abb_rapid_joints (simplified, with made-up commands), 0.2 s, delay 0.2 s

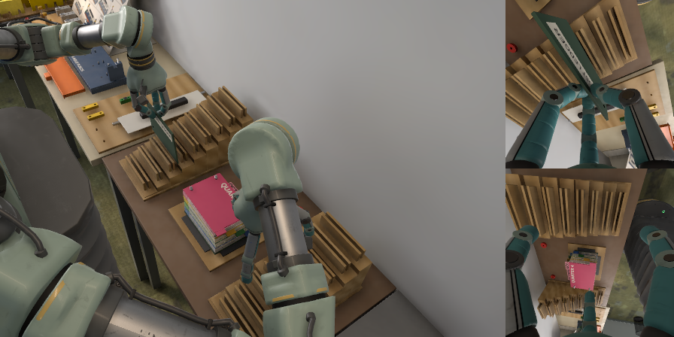R joints 56 50 -50 128 126 -137 -34, 419 -240 259, 13 5 -99, -88 46 -9, 142, tips 0 -79 146, 68 39 146, -68 39 146. L joints 44 43 -44 117 113 -139 105, 448 253 184, 9 0 -100, -100 2 -9, 0, tips 0 9 146, 5 -5 146, -5 -5 146. Torso joints 482. Base. Camera 137 -542 870, 43 53 -73, 81 -58 5
T_ROB_R: MoveAbsJ [55.9,49.5,-49.8,127.6,125.6,-137.2,-34.4], v10, fine, tool0;
T_ROB_R: g_MoveTo 141.6;
T_ROB_R: Set_thumb [0.0,-79.3,146.3];
T_ROB_R: Set_index [68.0,39.4,146.5];
T_ROB_R: Set_middle [-68.0,39.3,146.3];
T_ROB_L: MoveAbsJ [43.6,43.4,-44.2,116.6,112.7,-138.9,105.3], v10, fine, tool0;
T_ROB_L: g_MoveTo 0.0;
T_ROB_L: Set_thumb [0.0,8.8,146.3];
T_ROB_L: Set_index [5.2,-4.9,145.9];
T_ROB_L: Set_middle [-4.8,-4.9,146.0];
Set_torso [481.6];
Set_base [0.0,0.0,0.0];

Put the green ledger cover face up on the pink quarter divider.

T_ROB_R: MoveAbsJ [42.9,36.2,-38.0,140.3,107.5,-138.2,-53.0], v300, fine, tool0;
T_ROB_R: g_MoveTo 142.0;
T_ROB_R: Set_thumb [0.0,-79.2,146.3];
T_ROB_R: Set_index [67.5,39.0,146.7];
T_ROB_R: Set_middle [-67.5,38.9,146.5];
T_ROB_L: MoveAbsJ [65.0,38.2,-57.4,114.6,130.6,-137.7,128.3], v500, fine, tool0;
T_ROB_L: g_MoveTo 31.8;
T_ROB_L: Set_thumb [0.0,-17.7,128.3];
T_ROB_L: Set_index [-23.4,13.3,118.7];
T_ROB_L: Set_middle [23.6,13.8,118.8];
Set_base [0.2,-0.1,0.0];
